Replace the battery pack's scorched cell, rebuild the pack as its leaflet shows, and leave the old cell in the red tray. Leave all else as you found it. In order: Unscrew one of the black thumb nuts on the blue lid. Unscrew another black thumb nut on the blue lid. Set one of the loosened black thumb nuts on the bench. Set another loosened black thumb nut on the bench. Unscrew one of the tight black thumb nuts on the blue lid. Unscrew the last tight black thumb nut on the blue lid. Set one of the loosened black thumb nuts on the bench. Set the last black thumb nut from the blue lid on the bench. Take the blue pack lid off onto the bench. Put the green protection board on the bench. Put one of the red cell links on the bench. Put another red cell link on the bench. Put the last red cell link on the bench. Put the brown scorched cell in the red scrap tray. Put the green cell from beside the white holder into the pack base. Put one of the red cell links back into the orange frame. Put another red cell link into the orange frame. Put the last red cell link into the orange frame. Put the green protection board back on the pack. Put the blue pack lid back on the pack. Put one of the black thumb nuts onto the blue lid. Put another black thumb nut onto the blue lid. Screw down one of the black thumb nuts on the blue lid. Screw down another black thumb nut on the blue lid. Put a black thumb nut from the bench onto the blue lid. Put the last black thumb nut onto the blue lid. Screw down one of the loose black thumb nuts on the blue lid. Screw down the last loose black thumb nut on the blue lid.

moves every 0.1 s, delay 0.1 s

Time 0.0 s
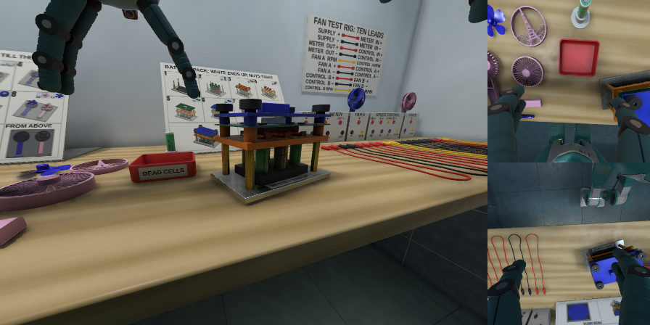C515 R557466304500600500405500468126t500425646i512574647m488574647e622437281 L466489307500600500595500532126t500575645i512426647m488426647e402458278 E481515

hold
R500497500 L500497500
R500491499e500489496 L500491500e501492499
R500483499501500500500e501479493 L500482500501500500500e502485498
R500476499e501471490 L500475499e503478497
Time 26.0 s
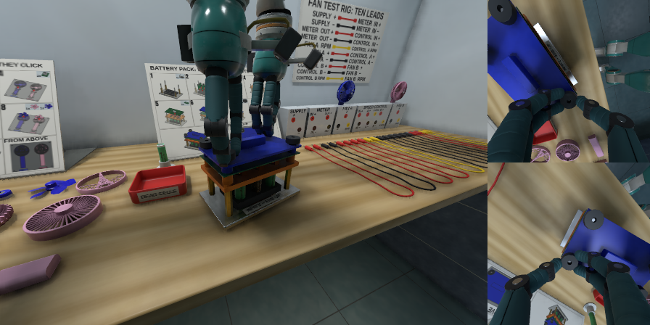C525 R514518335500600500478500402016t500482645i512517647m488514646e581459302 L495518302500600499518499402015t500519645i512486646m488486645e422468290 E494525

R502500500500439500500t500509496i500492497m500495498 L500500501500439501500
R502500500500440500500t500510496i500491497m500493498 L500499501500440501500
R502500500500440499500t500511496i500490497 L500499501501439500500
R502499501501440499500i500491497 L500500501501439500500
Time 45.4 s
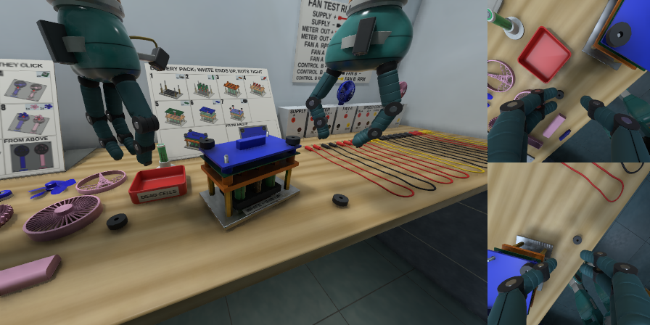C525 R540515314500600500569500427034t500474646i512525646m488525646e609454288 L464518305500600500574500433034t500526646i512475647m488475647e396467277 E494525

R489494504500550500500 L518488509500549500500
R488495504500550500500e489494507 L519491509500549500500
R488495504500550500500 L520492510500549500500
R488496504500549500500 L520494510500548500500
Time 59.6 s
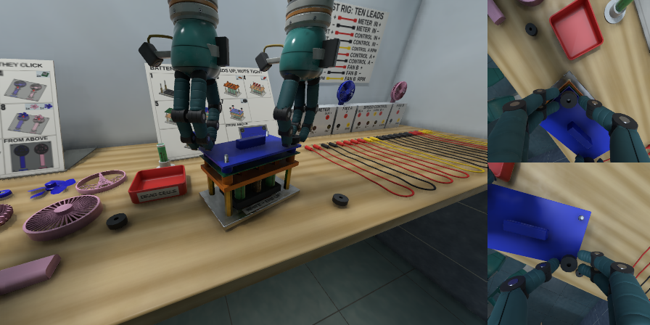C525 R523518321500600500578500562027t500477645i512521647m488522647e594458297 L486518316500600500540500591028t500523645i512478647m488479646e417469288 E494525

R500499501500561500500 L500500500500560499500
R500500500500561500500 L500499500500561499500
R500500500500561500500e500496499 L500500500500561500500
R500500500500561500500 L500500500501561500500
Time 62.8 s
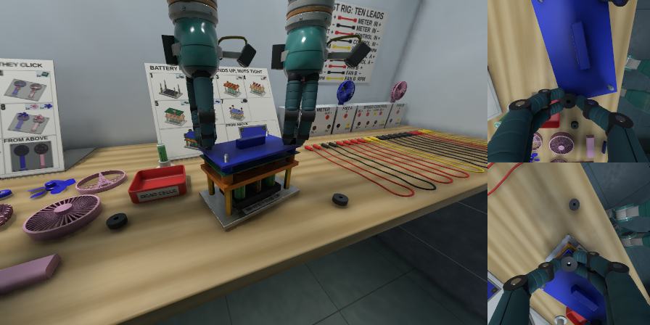C525 R523518321500600500503500400016t500481645i512514645m488515646e594456297 L486518316500600500549500413016t500518645i512485646m488485646e417468288 E494525

R500499500500439500500 L500499500500439500500t500488495i500508497m500506497
R500500500500440500500 L500499500500440500500t500488496m500506498
R499500500500439500500e500500500 L500500500500440500500
R499499500500439500500 L499500500500439500500t500489496
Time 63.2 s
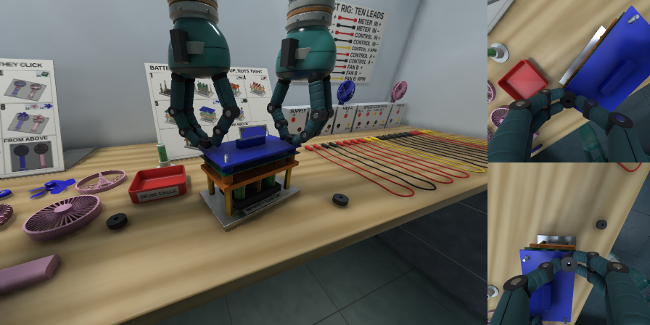C525 R523518321500600500580500440016t500482645i512514645m488516646e594457297 L486518316500600500599500484015t500518645i512485646m488485646e417468288 E494525

R500499500500439500500 L499500500500439500500
R500499500500440500500 L499500500500440500500
R500499500500440500500 L499500500500440500500
R500499500500439500500 L499500500499439500500
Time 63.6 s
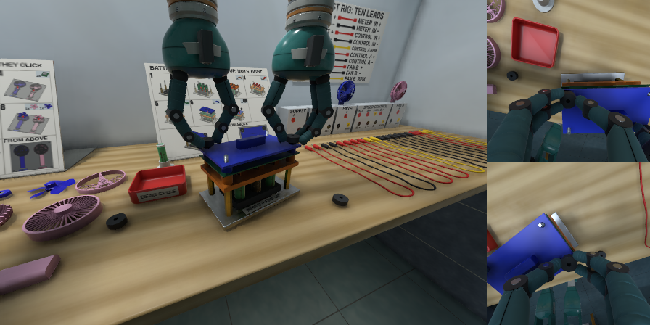C525 R523518321500600500597500525016t500482645i512514646m488516646e594458297 L486518316500600500574500567015t500518645i512485646m488485646e417469288 E494525

R500499500500439500500e500499500 L499500500499438500500
R500499500500440500500 L500500499500439500500
R500499500500439500500 L500500499500440500500
R501499500500439500500 L500500500500440500500
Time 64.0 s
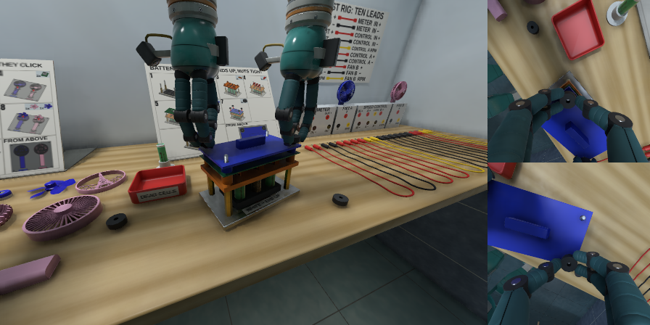C525 R523518320500600500540500592016t500482645i512514646m488516646e594459297 L486518316500600500492500600015t500518645i512485646m488485646e417470288 E494525

R501499500500440500500 L500500500500440500500e500498500
R501499501500439500500 L500500499500439500500
R501499501500439500500 L501500499499439500500
R500500501500439500500e500499500 L501500500499439500500
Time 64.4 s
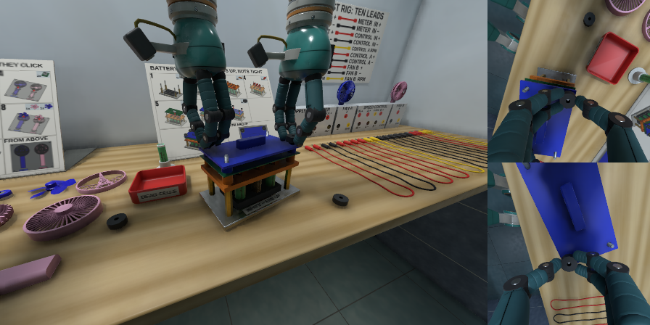C525 R524518321500600500453500588016t500482645i512514646m488516646e595460297 L486518316500600500418500557015t500518645i512485646m488485646e417470288 E494525

R500500501500443500500t500508497i500495498m500494498 L501500500500443500500t500492497i500506498m500505498
R500500501500464500500t500503499i500498499m500498499 L500500500500464500500t500497499i500502499m500502499
R499500501500487500500t500499500i500501500m500501500 L500500500500487500500t500501500i500499500m500499500
Rt500498500i500502500m500502500 Lt500502500i500498500m500498500
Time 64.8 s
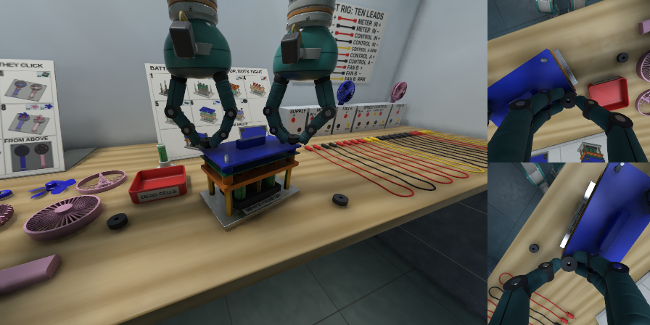C525 R524518321500600500409500542018t500481645i512515645m488516646e595460297 L486518316500600500400500495016t500518646i512485646m488485646e417471288 E494525

Rt500497500i500504500m500503500 Lt500503500i500497500m500496500
Ri500503500m500503500 Lt500503500i500496500m500496500
Li500496500
Li500497500
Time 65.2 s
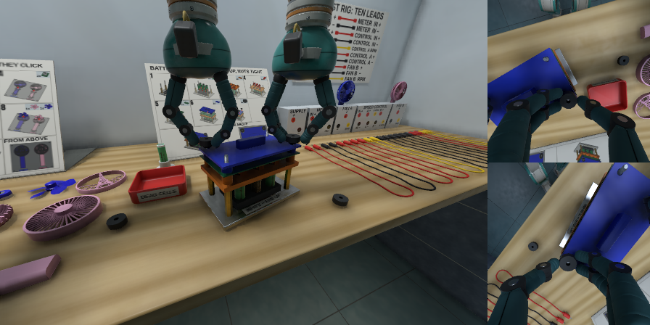C525 R523518321500600500409500541024t500477645i512518646m488519646e594460297 L486518316500600500400500495023t500522646i512482646m488481646e417471288 E494525

R500500500500504500500 L500500500500504500500m500498501
R501500500500525500500 L501500500500525500500i500498501
R501500499500548500500t500501500i500502500m500501500 L501500501500547500500
R500500499500558500500i500503500m500502500 L500500501500558500500i500499500m500499500
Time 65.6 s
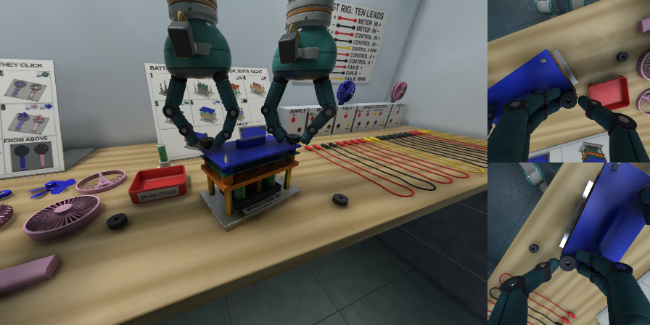C525 R524518321500600500422500562025t500477645i512518646m488520646e595460297 L486518316500600500402500519026t500523646i512479647m488479647e417470288 E494525

R500500499500560500500t500500501i500503501e500496500 L500500500500561500500
R500500500500561500500 L500500500500561500500
R500500500500561500500t500499500m500501501 L500500500500561500500
R500499500500561501500 L500500500500561500500
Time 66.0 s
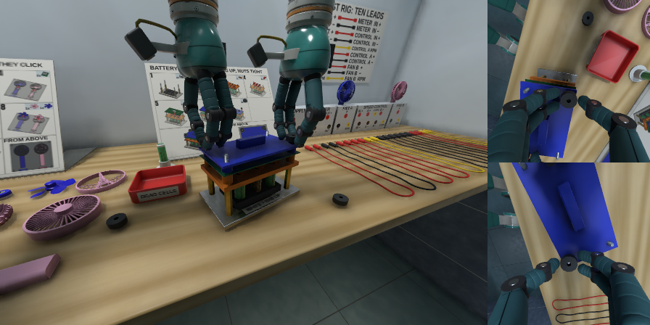C525 R524518321500600500499500600027t500477646i512521646m488521646e594459297 L486518316500600500453500588027t500523646i512479646m488478647e417469288 E494525

R500499500500561501500 L500501500500561500500
R500500500500560500500e499495500 L500500500500560500500
R500500500500560500500 L500500500500560500500
R500499500500561500500 L500499499500561499500
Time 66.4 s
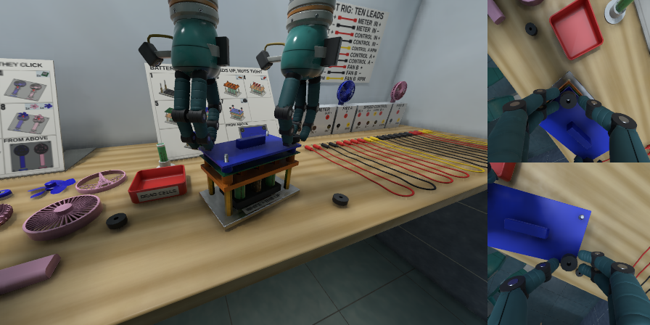C525 R523518320500600500578500563028t500477645i512522647m488522647e595457297 L486518316500600500540500592027t500523646i512478646m488478647e417469288 E494525

R500500500500561500500 L500499499500561499500
R500500500500561500500 L500499500500561500500
R499500500500561500500e499496500 L500500500500560500500
R500500500500560500500 L500500500500560500500
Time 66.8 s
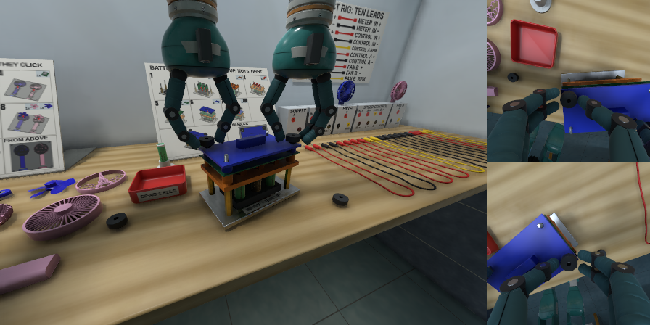C525 R523518320500600500597500478028t500477645i512522647m488522647e595457297 L486518316500600500597500525027t500523646i512478646m488478647e417468288 E494525

R500500500500560500500 L500500500500561500500
R500501500499560500500 L500500500500560500500
R500500501499561500500e499495500 L500500500500561500500
R500500501500561500500 L500500500500561500500
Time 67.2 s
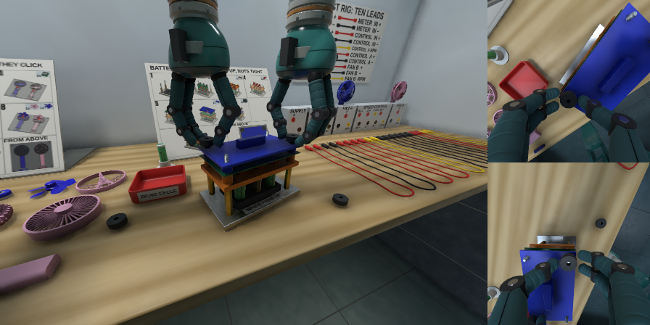C525 R523518320500600499544500410028t500477645i512522647m488522647e594456297 L486518316500600500580500440027t500523646i512478646m488478647e417468288 E494525

R500499500500561500500 L500500500500561499500
R500500500500561500500 L500500500500561499500
R500500500500561500500 L500500500500560500500
R500500500500561500500 L500500500501561500500
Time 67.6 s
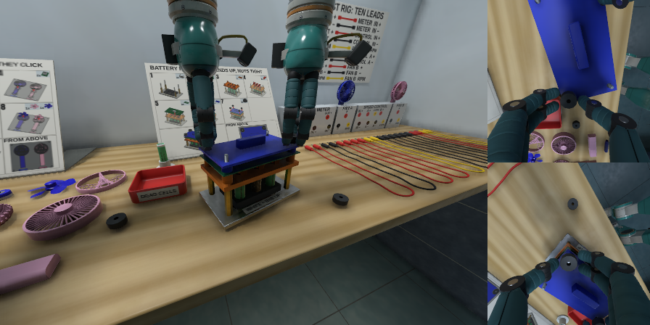C525 R523518321500600500456500410028t500477645i512522647m488522647e594455297 L486518316500600500503500400027t500523646i512478646m488478647e417467288 E494525

R500500501500560500500t500504500i500496500m500495500e500494499 L500500500500560500500t500495500i500503500m500504500
R500499500500560500500t500505500i500495500m500494500 L499500500500560500500i500504500m500505500
R500499500500556500500t500505500i500495500m500494500 L500500500500556500500t500495500i500504500m500505500
R500500499499535500500t500499500i500495500m500495500 L500501500500536500500t500500499i500504500m500505500
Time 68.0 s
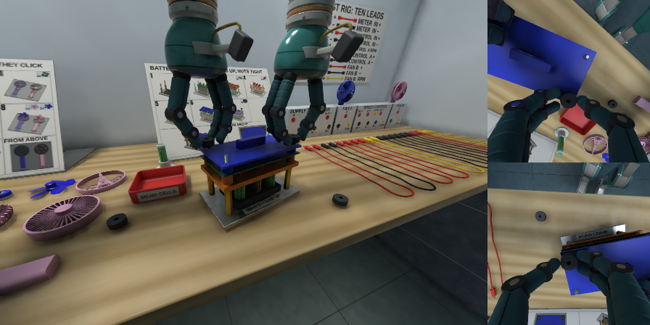C525 R523518321500600500403500477021t500480646i512518647m488518647e594453297 L486518315500600500424500435021t500519646i512481646m488482647e417467288 E494525

R499500500499510500500t500502499i500499499m500498499 L500500501500510500500i500504500m500501500
R499500500500478500500t500507497i500497498m500496498 L500500501500477500500t500495499i500501500m500502500
R500501500500452500500 L500500500500452500500t500490497i500503498m500504498
R500500500500441500500t500506498i500499499m500499499 L501500500500441500500t500487496i500505498m500508497
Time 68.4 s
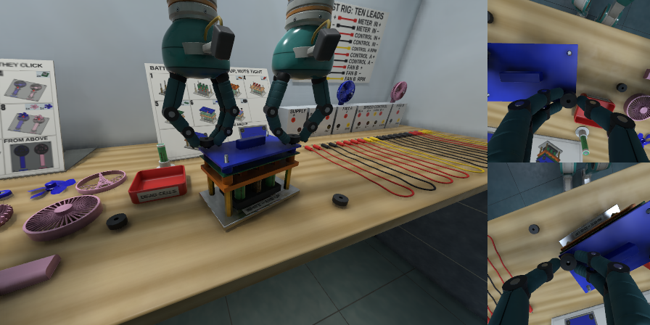C525 R523518321500600500403500474017t500481645i512516646m488514646e594454297 L486518316500600500427500432018t500519645i512484646m488484647e417467288 E494525

R499500500500440500500i500498500m500498499e500500500 L501500500500440500500t500487495i500507497
R499500500500439500500t500507498m500496499 L500499501500439500500
R500500500500439500500t500508497i500496499m500495498 L500499501500439500500
R500501500500439501500t500509497i500495498 L500499501500439500500
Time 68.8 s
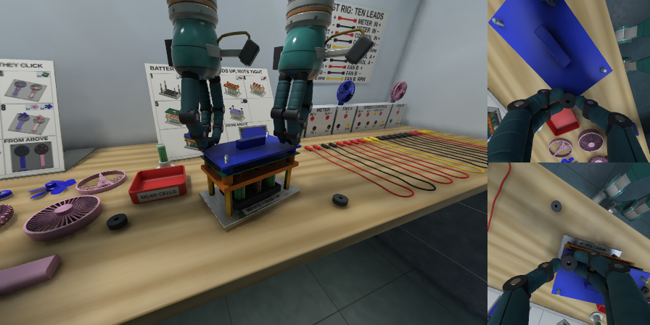C525 R523518321500600500460500408017t500481645i512516646m488514646e594455297 L486518315500600500507500400015t500517645i512485646m488485646e417468288 E494525

R500501500500440500500t500510497i500494498m500494498 L500499501501440500500
R500500500500440500500m500493497 L500499501501440500500
R500500500500443500500t500510496i500494498e500500500 L500499501500443500500
R500500500500464500500 L500499501500464500500
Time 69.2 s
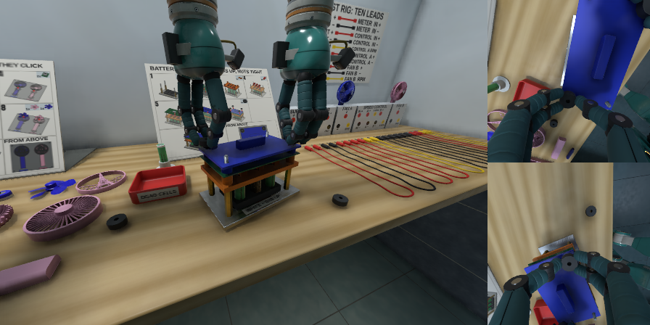C525 R523518321500600499546500411015t500482645i512515646m488514646e594456297 L486518315500600500582500442015t500517645i512485646m488485646e417468288 E494525

L500499501500487500500
R500500500500498500500
hold
hold
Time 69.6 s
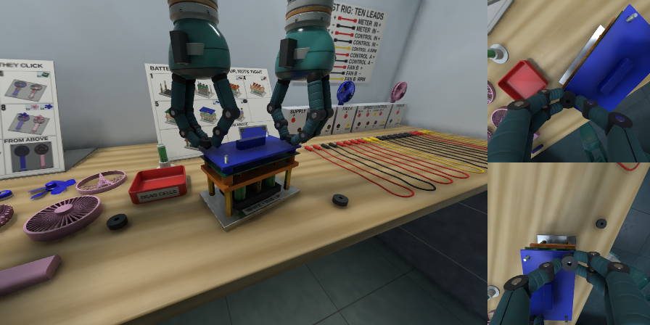C525 R523518321500600500564500423015t500483645i512515646m488514646e594456297 L486518315500600500592500461015t500517645i512484646m488485646e417468288 E494525

R500500500500476500500 L500499501500475500500
R500500500500450500500 L500499501500450500500
R500500500500440500500 L500499501500441500500
R501501500500439501500 L499500501500439500500
